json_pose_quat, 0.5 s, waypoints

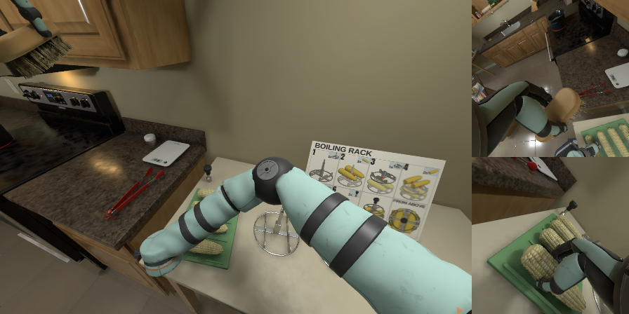R 381 124 899, 0 0 -100, 96 -27 0, 32, tips 12 16 104, 18 60 105, 3 61 105. L 417 264 1449, 18 -30 -94, 1 -95 31, 37, tips 14 -13 105, 18 -62 105, 4 -63 105. Base. Camera 119 -6 1446, 80 -7 -60, -8 -100 1
{"right": {"position": [0.381, 0.124, 0.899], "rotation": [0.002, -0.797, -0.604, 0.002], "gripper": 0.032, "thumb": [0.012, 0.016, 0.104], "index": [0.018, 0.060, 0.105], "middle": [0.003, 0.061, 0.105]}, "left": {"position": [0.417, 0.264, 1.449], "rotation": [0.154, 0.984, 0.019, 0.088], "gripper": 0.037, "thumb": [0.014, -0.013, 0.105], "index": [0.018, -0.062, 0.105], "middle": [0.004, -0.063, 0.105]}, "base": [0.000, 0.000, 0.000]}

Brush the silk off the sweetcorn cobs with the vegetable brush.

{"right": {"position": [0.381, 0.124, 0.896], "rotation": [0.002, -0.797, -0.604, 0.001], "gripper": 0.017, "thumb": [0.018, 0.056, 0.087], "index": [0.017, 0.033, 0.094], "middle": [0.004, 0.046, 0.098]}, "left": {"position": [0.416, 0.265, 1.450], "gripper": 0.023, "thumb": [0.015, -0.044, 0.096], "index": [0.017, -0.042, 0.098], "middle": [0.004, -0.054, 0.103]}}
